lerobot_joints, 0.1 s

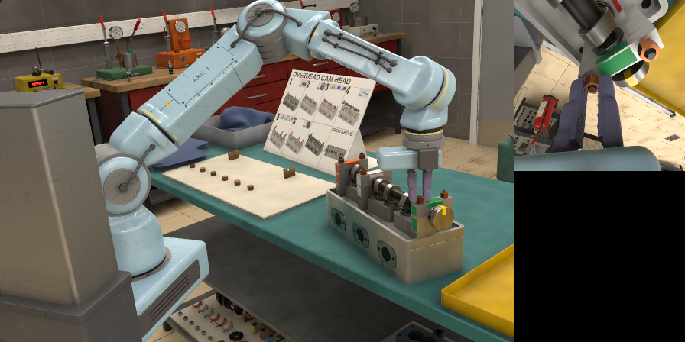R joints 37 54 -62 90 27 80 30, 235 -532 168, -1 0 -100, 31 -95 0, 12. Torso joints 502. Base. Camera -688 -627 535, 87 39 -32, 38 -92 -9
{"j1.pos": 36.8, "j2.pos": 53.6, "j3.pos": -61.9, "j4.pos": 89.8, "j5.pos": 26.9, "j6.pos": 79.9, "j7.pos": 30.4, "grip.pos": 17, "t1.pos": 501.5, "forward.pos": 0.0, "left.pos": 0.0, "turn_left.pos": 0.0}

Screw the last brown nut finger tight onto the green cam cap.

{"j1.pos": 35.8, "j2.pos": 55.4, "j3.pos": -65.4, "j4.pos": 89.9, "j5.pos": 28.7, "j6.pos": 82.7, "j7.pos": 40.8, "grip.pos": 1, "t1.pos": 501.7, "forward.pos": 0.1, "left.pos": 0.2, "turn_left.pos": 0.0}
